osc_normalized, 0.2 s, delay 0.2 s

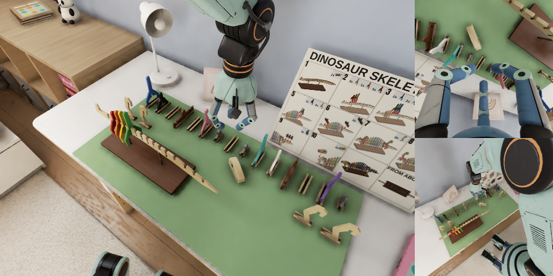R 467 -194 179, 0 1 -100, 31 95 1, 34, tips 0 -25 147, 22 12 147, -22 12 147. Base. Camera 69 -253 600, 60 18 -78, 29 -96 0

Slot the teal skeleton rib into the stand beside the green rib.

[0.050, -0.221, -0.052, -0.004, 0.001, -0.007, 0.53, 0.000, 0.000, 0.000, 0.000, 0.000, 0.000, 0.000, 0.000, 0.000, 0.000, 0.000, 0.000]
